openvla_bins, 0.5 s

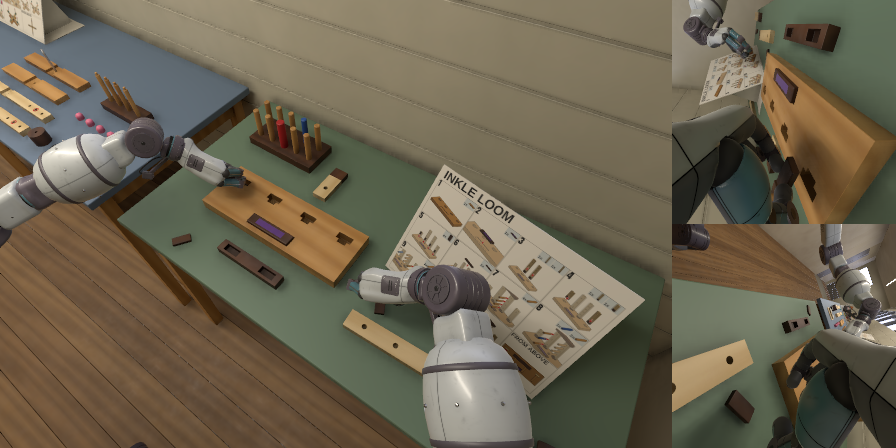R 103 141 855, 11 11 99, -98 -14 12, 25, tips 24 26 133, 25 90 135, 9 55 92. L -278 -143 1079, 47 -5 88, -77 -50 38, 8, tips 24 -37 133, 26 -75 135, 8 -56 79. Base. Camera 1637, -3 -59 -81

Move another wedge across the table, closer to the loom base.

128 128 128 128 128 128 54 128 128 128 128 128 128 128 128 128 43 157 122 129 153 163 0 128 128 128 128 128 128 128 128 128 128 128 128
